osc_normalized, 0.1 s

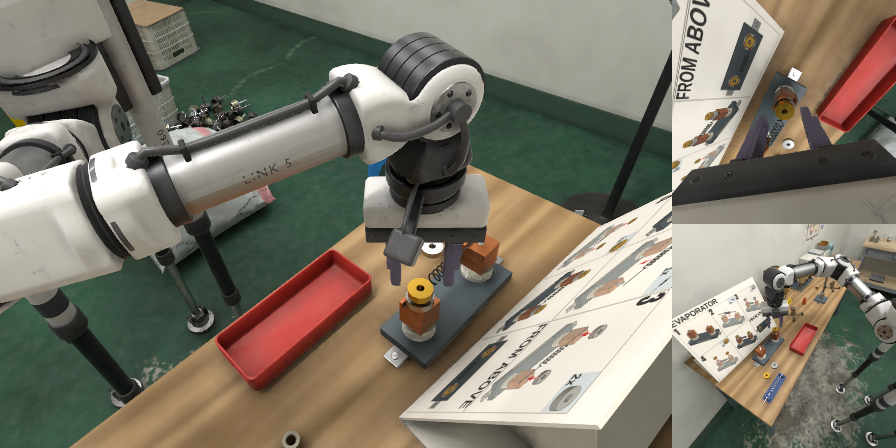R 721 90 129, 0 1 -100, -86 -52 -1, 46. Camera 870 -199 527, -48 53 -70, 80 60 -10

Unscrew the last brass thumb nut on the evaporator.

[0.000, 0.000, -0.009, 0.000, 0.000, -0.022, 0.17]
